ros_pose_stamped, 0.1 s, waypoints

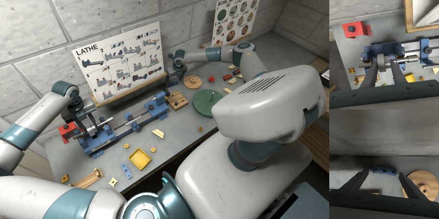R 724 -336 37, 20 -3 -98, -13 -99 0, 102. L 590 280 189, -1 0 -100, 0 -100 0, 40. Base. Camera 49 220 926, 47 -34 -82, -57 -82 1
right_pose: {position: {x: 0.7241, y: -0.3356, z: 0.0369}, orientation: {x: 0.993, y: -0.065, z: 0.103, w: 0.006}}
right_gripper: {position: 0.1015}
left_pose: {position: {x: 0.5900, y: 0.2804, z: 0.1891}, orientation: {x: -1.000, y: -0.002, z: 0.004, w: 0.001}}
left_gripper: {position: 0.0398}
base: {forward: 0.0000, left: 0.0000, turn_left: 0.000}

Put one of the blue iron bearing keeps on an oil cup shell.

right_pose: {position: {x: 0.7257, y: -0.3367, z: 0.0269}, orientation: {x: 0.992, y: -0.065, z: 0.106, w: 0.006}}
left_pose: {position: {x: 0.5900, y: 0.2804, z: 0.1831}, orientation: {x: -1.000, y: -0.002, z: -0.002, w: 0.001}}
left_gripper: {position: 0.0297}
